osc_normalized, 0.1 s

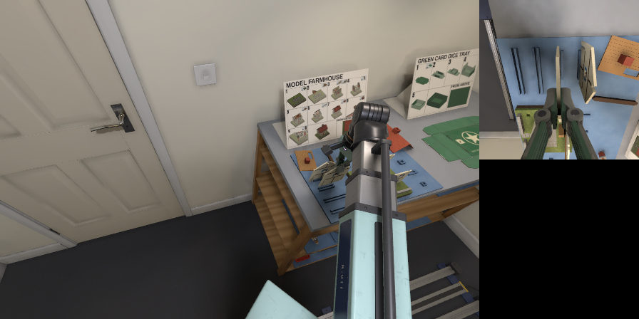R 588 197 998, 0 0 -100, 59 81 0, 3. Base. Camera 17 215 1590, 51 38 -77, 59 -81 0

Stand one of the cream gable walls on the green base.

[0.079, -0.069, 0.109, 0.002, -0.003, 0.149, 1.00, 0.000, 0.000, 0.000]
